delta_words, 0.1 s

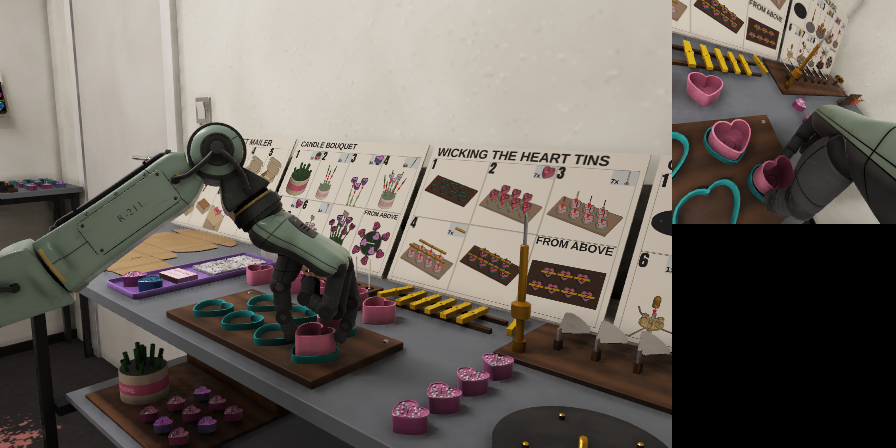R -26 280 728, 0 100 0, 99 0 -15, 31, tips 19 21 149, 19 88 150, 8 54 76, -13 52 68. Base. Camera 329, 0 19 98, 100 0 0

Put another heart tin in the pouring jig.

R left 1 down 1 close 15t500512498i501490498m500499501r500500500 B500500500
